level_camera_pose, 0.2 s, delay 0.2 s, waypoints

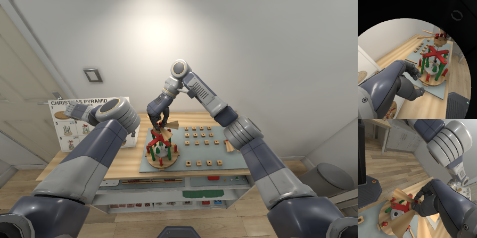R -80 365 356, -3 100 -5, -83 -5 -56, 0, tips 16 37 124, 17 56 125, 6 45 63, -10 43 56, -22 42 51. L -252 466 380, 44 79 -43, -70 0 -71, 28, tips 15 -25 125, 24 -69 125, 7 -68 126, -10 -40 66, -22 -39 60. Base. Camera 618, 0 67 74, 100 0 0
R480591339497600495417495444000t500500500i500500500m500500500r500500500l500500500 L437617345544579457430500429028t500500500i500500500m500500500r500500500l500500500 B500500500

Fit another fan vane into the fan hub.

R480592339497600494417494445000t503513496i502486494 L437616345544579457431500428028t499501500l501500498
